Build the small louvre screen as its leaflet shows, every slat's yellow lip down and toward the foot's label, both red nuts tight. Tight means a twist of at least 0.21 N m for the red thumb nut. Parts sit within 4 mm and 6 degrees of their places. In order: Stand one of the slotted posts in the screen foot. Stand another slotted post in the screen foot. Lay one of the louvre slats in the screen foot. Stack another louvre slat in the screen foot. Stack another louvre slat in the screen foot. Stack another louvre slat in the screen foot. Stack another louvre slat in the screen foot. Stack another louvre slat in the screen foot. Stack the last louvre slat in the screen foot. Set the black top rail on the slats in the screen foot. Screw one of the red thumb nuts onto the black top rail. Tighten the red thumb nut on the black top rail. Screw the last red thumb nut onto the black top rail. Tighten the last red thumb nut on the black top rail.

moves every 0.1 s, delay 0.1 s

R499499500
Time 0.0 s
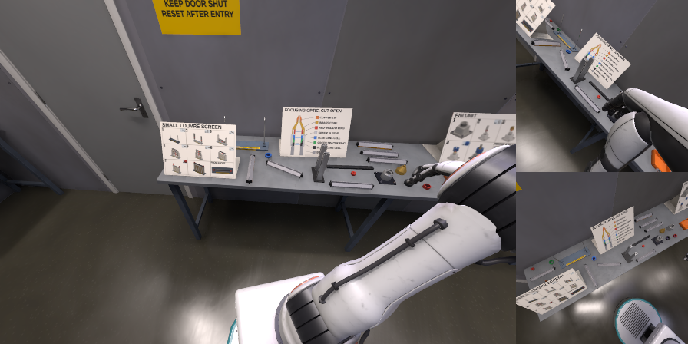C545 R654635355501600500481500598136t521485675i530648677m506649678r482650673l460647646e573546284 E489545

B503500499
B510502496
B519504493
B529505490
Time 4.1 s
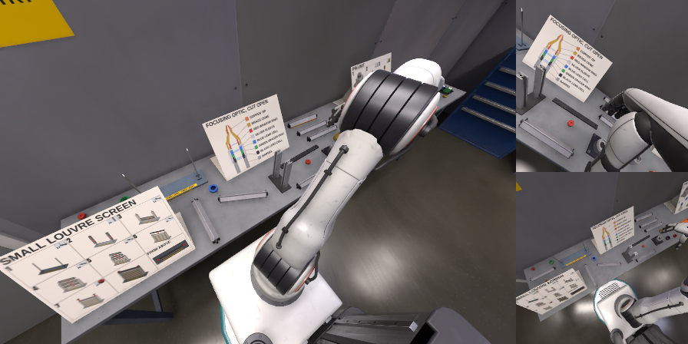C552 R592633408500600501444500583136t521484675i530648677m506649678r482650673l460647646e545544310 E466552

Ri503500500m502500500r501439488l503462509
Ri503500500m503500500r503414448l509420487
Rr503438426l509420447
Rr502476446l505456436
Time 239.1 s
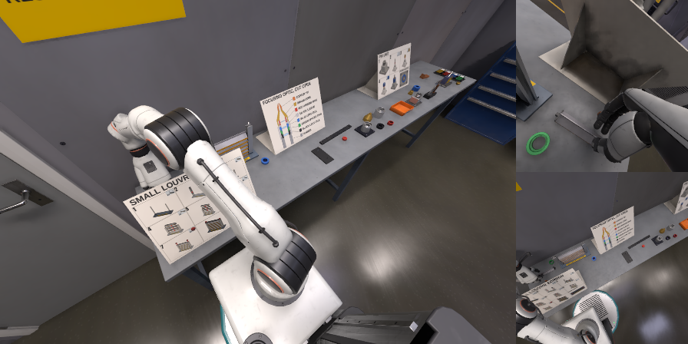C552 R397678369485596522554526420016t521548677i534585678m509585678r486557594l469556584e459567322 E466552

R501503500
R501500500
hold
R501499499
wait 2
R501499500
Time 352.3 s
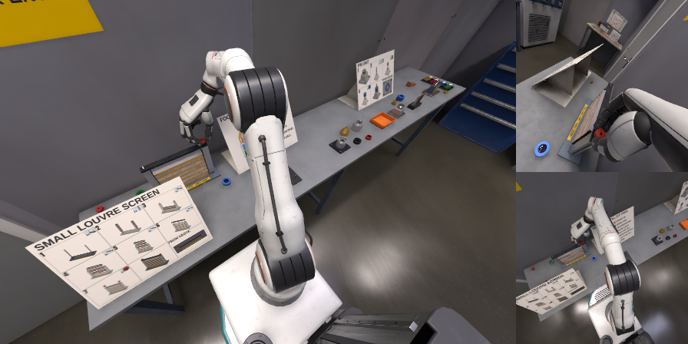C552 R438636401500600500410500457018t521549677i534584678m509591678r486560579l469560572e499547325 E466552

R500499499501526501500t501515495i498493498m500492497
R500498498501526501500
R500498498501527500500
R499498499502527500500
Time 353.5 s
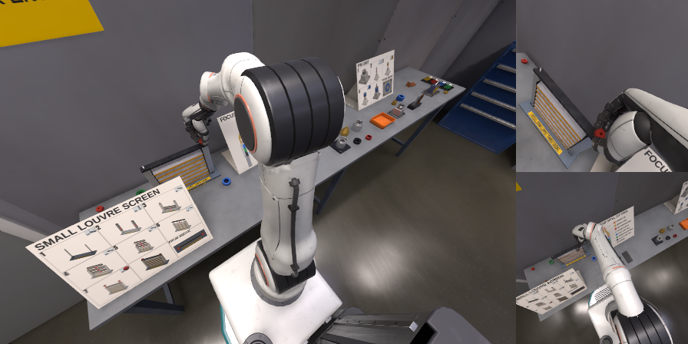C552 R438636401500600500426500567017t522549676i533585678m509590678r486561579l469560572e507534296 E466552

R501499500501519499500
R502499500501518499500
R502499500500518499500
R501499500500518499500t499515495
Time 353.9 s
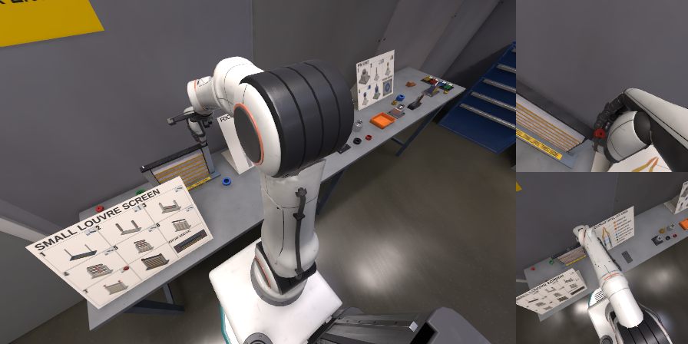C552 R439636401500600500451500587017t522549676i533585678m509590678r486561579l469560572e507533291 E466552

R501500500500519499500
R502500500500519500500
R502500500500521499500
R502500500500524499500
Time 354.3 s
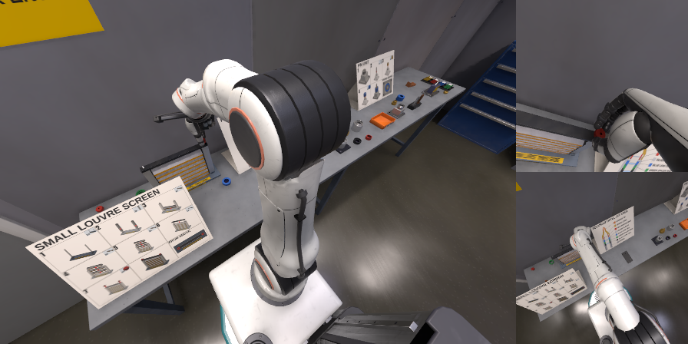C552 R438636401500600500479500598017t521549676i533585678m509591678r486561579l469560572e506533291 E466552

R502500500500526499500
R503499501500527499500
R503499501500528499500
R503500501500527499500
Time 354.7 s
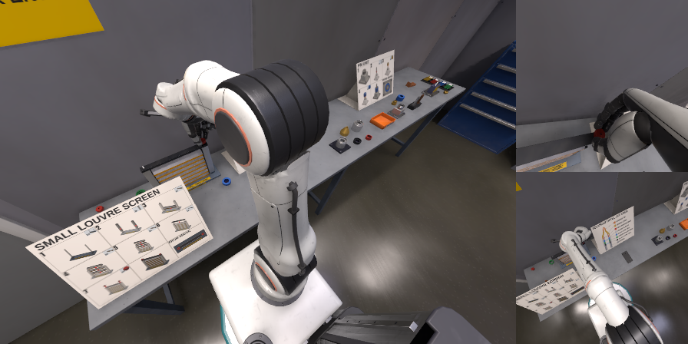C552 R439636401500600500515500599017t522549676i533585678m509590678r486561579l469560572e502534293 E466552

R503500500500527499500
R502499500499527499500
R502499500499527499500
R503500500499526499500
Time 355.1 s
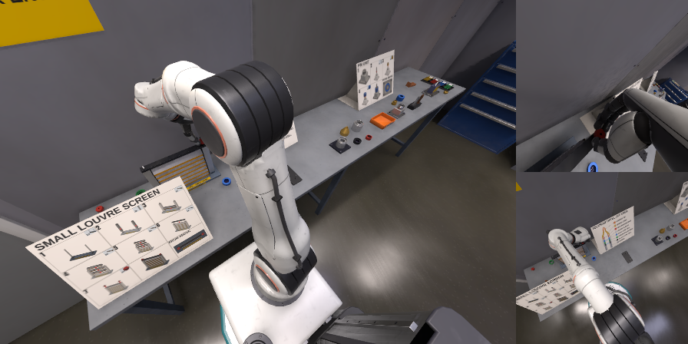C552 R439636401500600501558499581017t521548676i533584678m509590677r486561579l469560572e492537301 E466552

R503500500499522499500
R503499500498518499500
R503499499498513499500
R503499499499508500500
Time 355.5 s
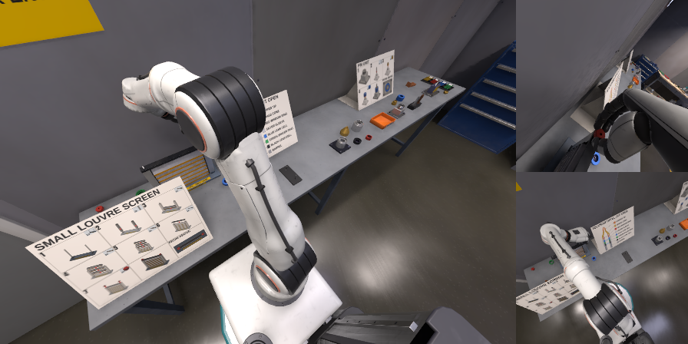C552 R439636401501600500577499564017t521548676i533584678m509590677r486561579l469560572e487541306 E466552

R503499498499504500500
hold
hold
Rt499513496i499495498m499494498
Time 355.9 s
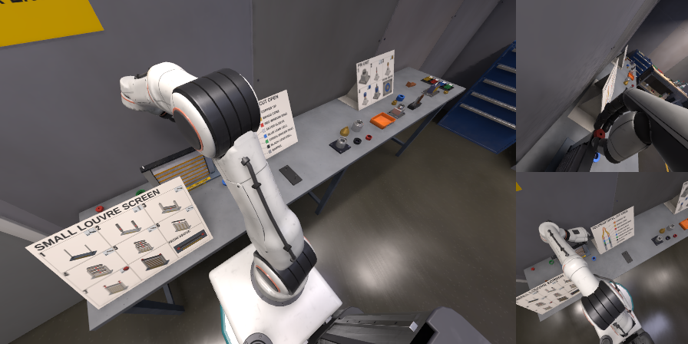C552 R439636401501600500580499559018t521548676i534584678m509590678r486561579l469560572e485542308 E466552

Rt500505498i500498499m500497499
Rt500499500i500501500m500501500
Rt500499500
Rt500499500i500502500m500502500
Rt499499500i500502500m500503500
Rt499496500i500505500m500505500r500500501l500500501
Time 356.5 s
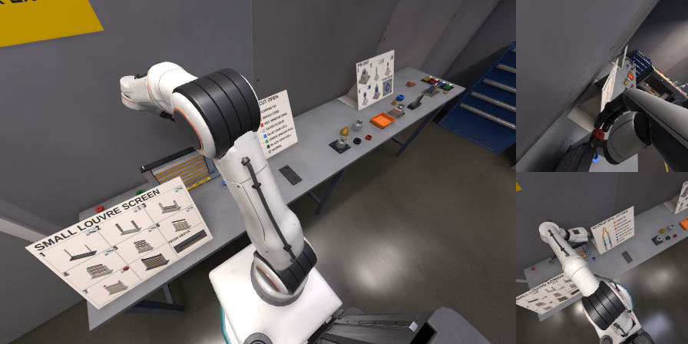C552 R439636401501600500581499559024t522545676i534587678m509592678r486561579l469560572e485542308 E466552

Rt499494500i499508500r500496504l500500504
Rt500494500i500507500m500501500r500497509l501497507
Rt500497500i500503500m500499500r500499506l502495506
Rr500500504l501497505
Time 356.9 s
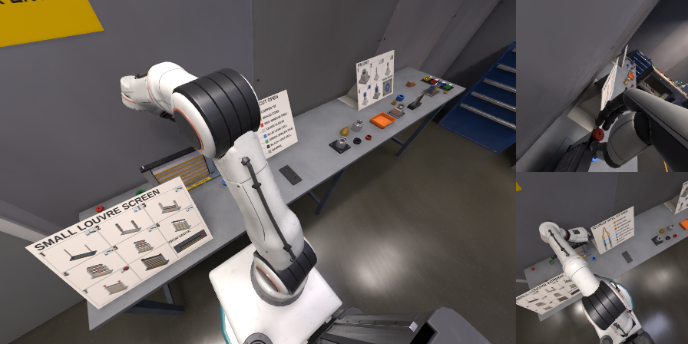C552 R439636401501600499580500559035t521539676i533595678m509595678r486557586l469558578e485542308 E466552

R501500499500498500500r500500503l501498504
R501500499500496500500l500500503
R501499499500491500500r500500503l501500503
R501499499500486500500r500500503
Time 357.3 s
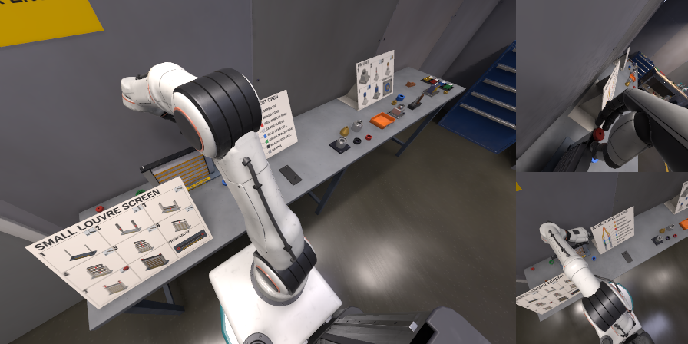C552 R439636401501600499578500563035t521538676i533594678m509595678r486557590l470555583e485542307 E466552

R502499498500481501500r500500503
R502499498501477501500
R502498498501473501500
R501498498500469500500
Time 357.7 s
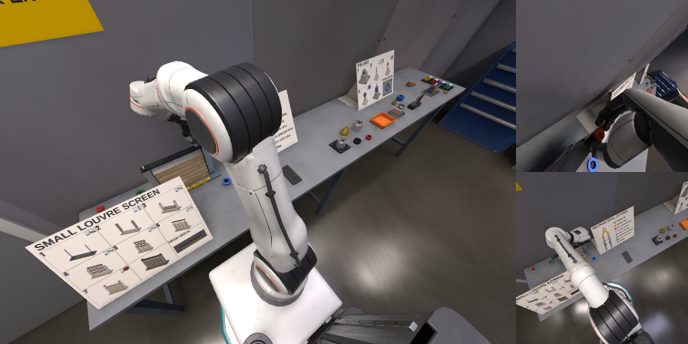C552 R439636401501600500549500587035t521538676i533594678m509595678r486557593l470555585e494537300 E466552

R501498498500467500500
R502498499501468501500
R503499499501469502500
R503499498500469502500
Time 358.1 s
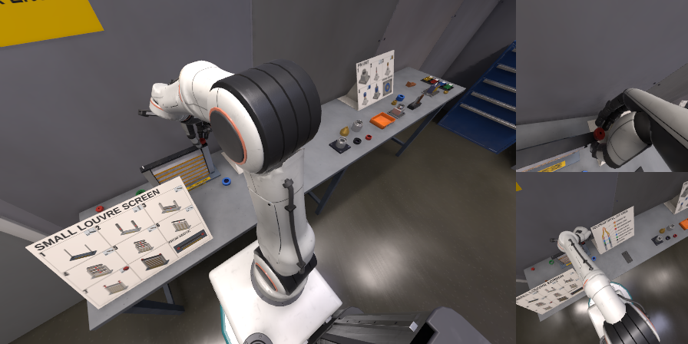C552 R439636401502600500508500600035t521538676i533594678m509595678r486557593l470555585e501534295 E466552

R502499499500472501500
R502498500501478501500
R502498499500481501500
R502498499500481502500
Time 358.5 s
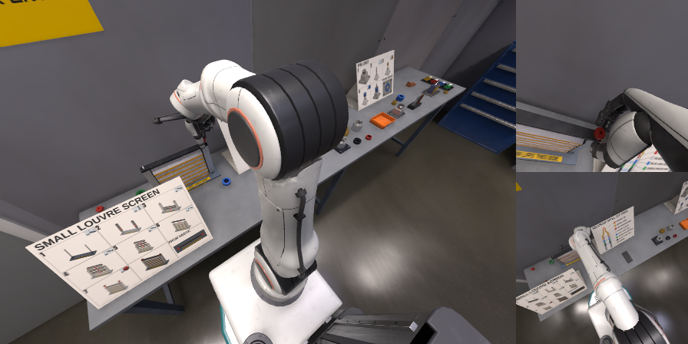C552 R439636401502600500465500594035t521538676i533594678m509595678r486557593l470555585e506533291 E466552

R502499500500482502500
R502499500500483501500
R501499500500483501500
R501499500500482501500
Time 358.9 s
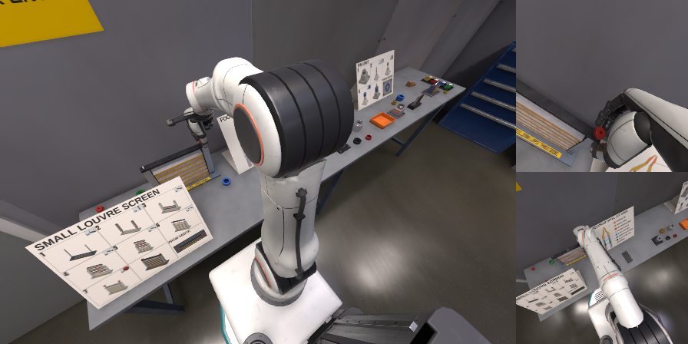C552 R439636401501600501441500581035t521538676i533594678m509595678r486557593l470555585e507533292 E466552

R502499500499481501500
R502499500499481501500
R501500500499479501500
R500499500500476501500
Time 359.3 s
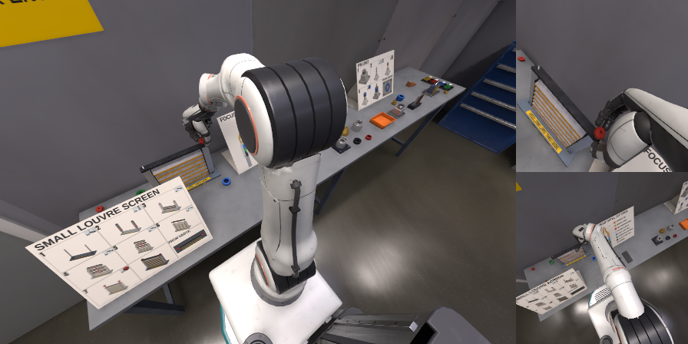C552 R439636401501600501422500563035t521538676i533594678m509595678r486557593l470555585e507533295 E466552

R501499500499473501500
R501499500499470501500
R501500501499468501500
R501500501499467501500
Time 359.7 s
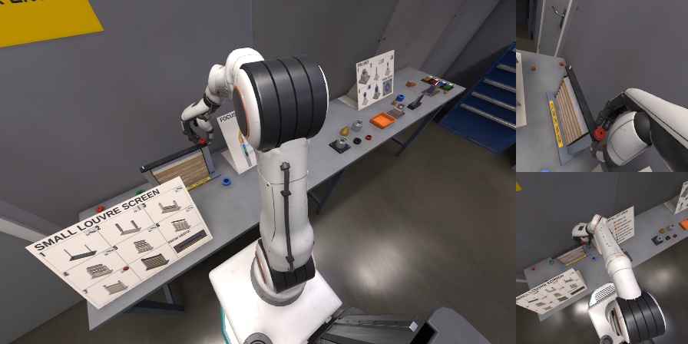C552 R439636401500600502402500518035t521538676i533594678m509595678r486557593l470555585e505537307 E466552

R501500500498467500500
R502499500498467500500
R501499500498468500500
R501499501498471500500
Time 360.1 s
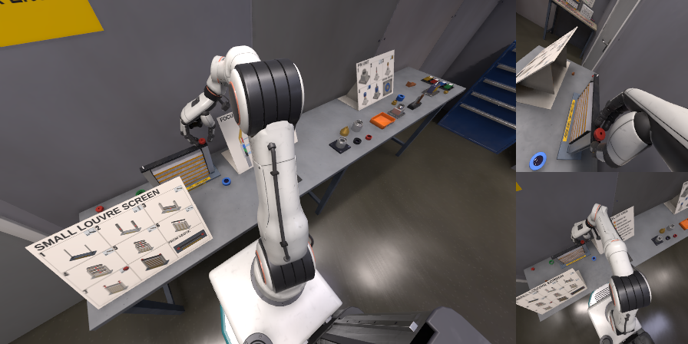C552 R439636401499600502403500474035t521538676i533594678m509595678r486557593l470555585e502542318 E466552

R500500501498474499500
R500500500499478499500
R500500499499483500500
R501499499499489500500
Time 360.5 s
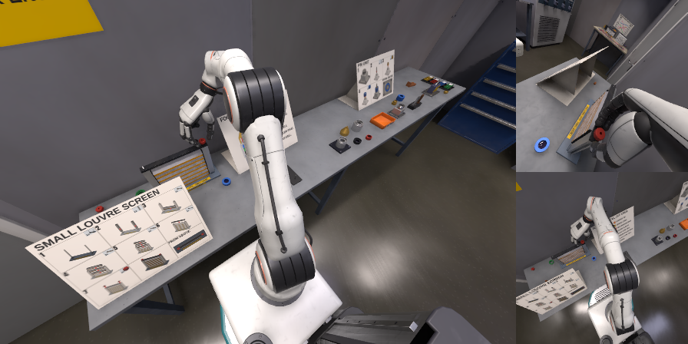C552 R438636401498600502421500438035t521538676i533594678m509595678r486557593l470555585e497550330 E466552

R500500499499494499500
R500500499499497499500
hold
hold
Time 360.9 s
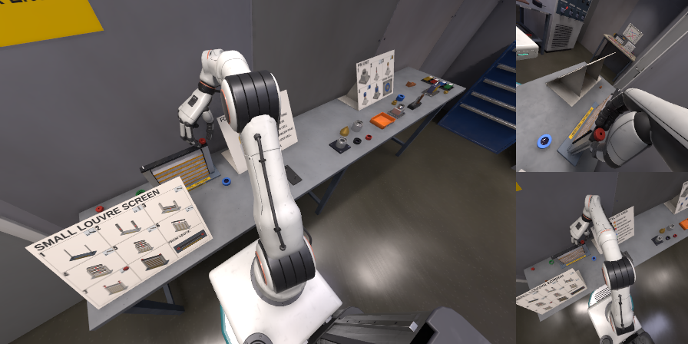C552 R438636401499600501425500434035t521538676i533594678m509595678r486557593l470555585e496552331 E466552

hold
Rt500505500i500496500m500496500
hold
Rt500504500i500496500m500496500
Rt500504500i500496500m500495500
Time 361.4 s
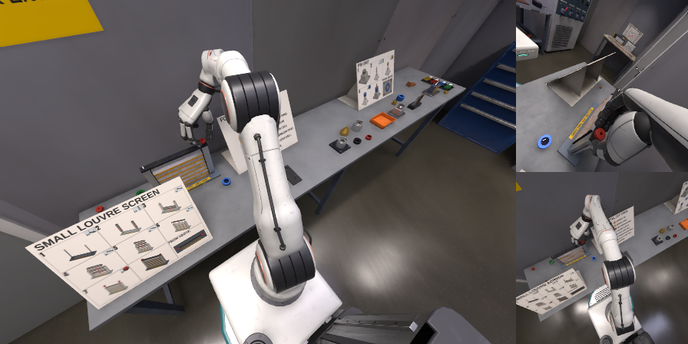C552 R438636401499600500425500434027t521543676i533591678m509591678r486557593l470555585e495552332 E466552

Ri500496500m500501500
Rt500504500i500496500m500501500
Rt500504500i500496500
Rt500500499i500501500m500499500
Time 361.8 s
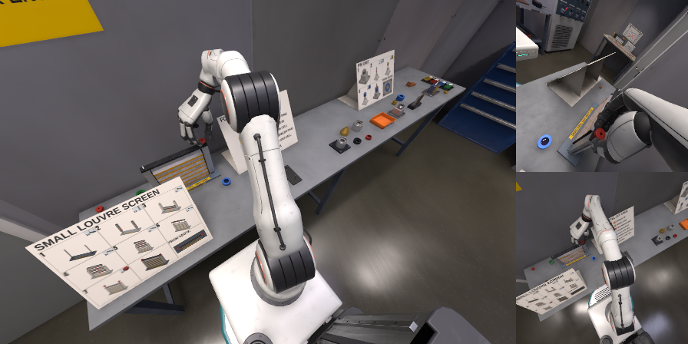C552 R438636401499600500425500434021t521547677i534586678m509592678r486557593l470555585e495552332 E466552

Rt500505498i499498499m500497499r500500499l500500499
Rt501510497i499495498m499494498r500500496l500500496
Rt501511497i499494498l501500496
Rr500500496l501501496
Rm500495498r500500496l501501496
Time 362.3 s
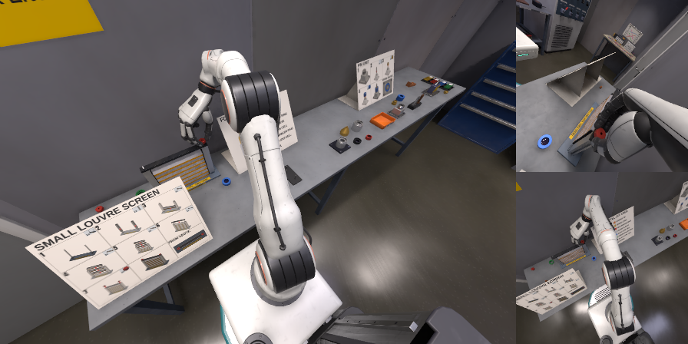C552 R438637401499600500425500434019t522548676i533586677m508590678r486557589l470556580e495552332 E466552

Rr500500496
Rr499501496l500501497
Rr499501496l500501497
hold
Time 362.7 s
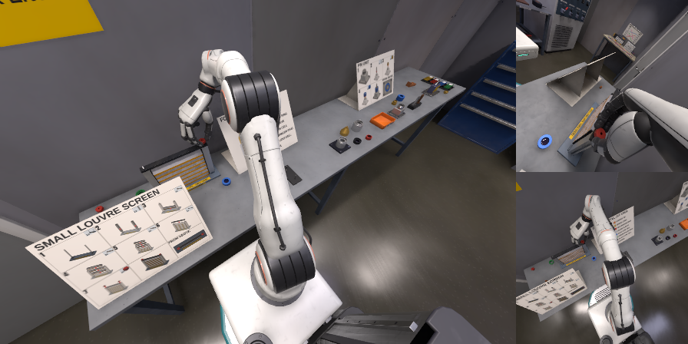C552 R438637401499600500425500434019t522548676i533586677m509590678r486558584l470557576e495552332 E466552

Rt500509498r500501497l500501497
hold
R500499499500501500500
R500499499500503500500t500510497r500502498l500501499
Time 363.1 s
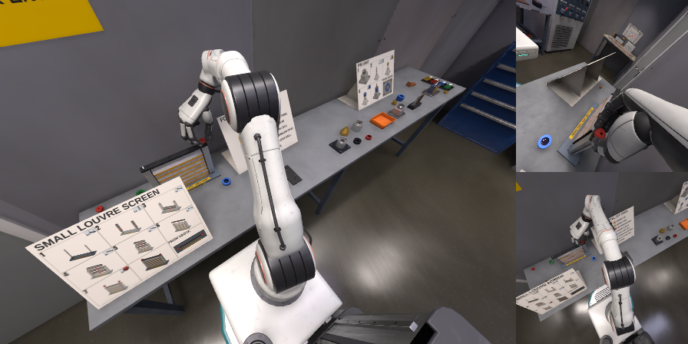C552 R438636401499600500425500434019t522548676i533585677m509590678r486559581l469558573e495552332 E466552

R500499499500507500500
R501499499500512500500
R501499499500518501500t501511497i499495499m500494498r499501499
R501499498501523501500
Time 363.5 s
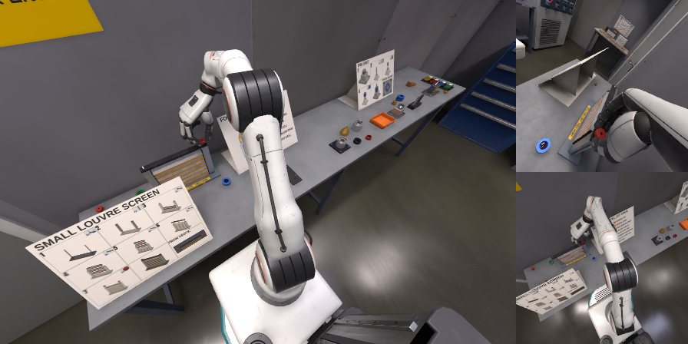C552 R438637401500600500416500446018t521548676i533585677m509590678r486560579l469559572e497550329 E466552

R501499498501525500500t501512497i499494499m500493498
R501500498501526500500t501514496i499493498m500492497r500501500
R500500499501527501500t501515496
R500499499501527501500
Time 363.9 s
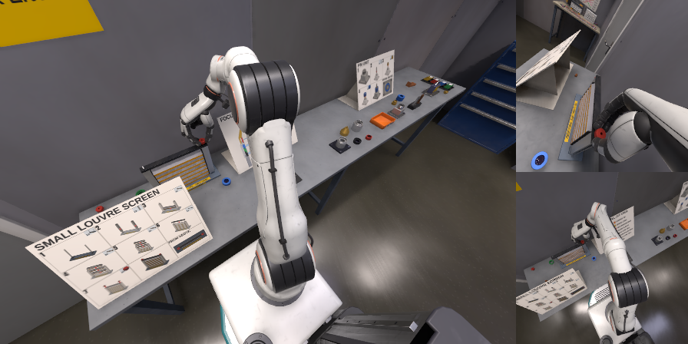C552 R438637401500600500401500487018t521548676i533584678m509590677r486561579l469559572e502542318 E466552

R500499499501527500500
R500499499502527500500
R501499499502527500500
R501499499502526500500
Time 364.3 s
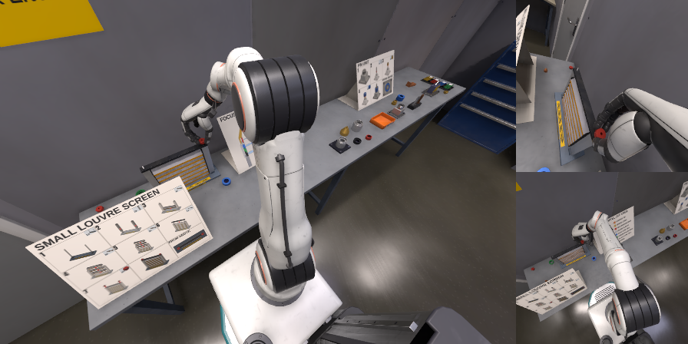C552 R438637401500600500404500529018t521548676i534585678m509590678r486561579l469559572e505536306 E466552

R500499499501526500500
R501499500501527500500
R501499500501525499500
R501499500501523499500
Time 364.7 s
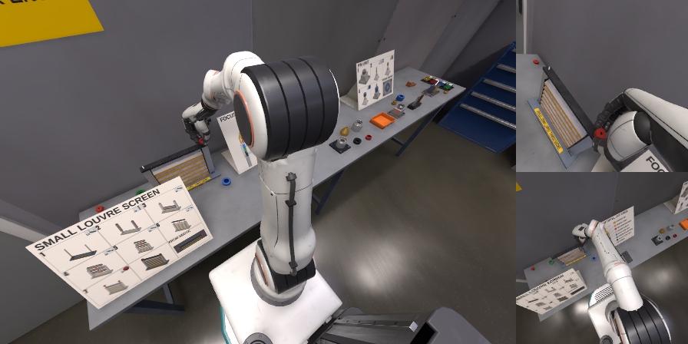C552 R439637401500600499420500560018t521549676i534585678m509590678r486561579l469559572e506534299 E466552

R501499500501521499500
R501499500501519500500
R501499500501518500500
R501499500501517499500
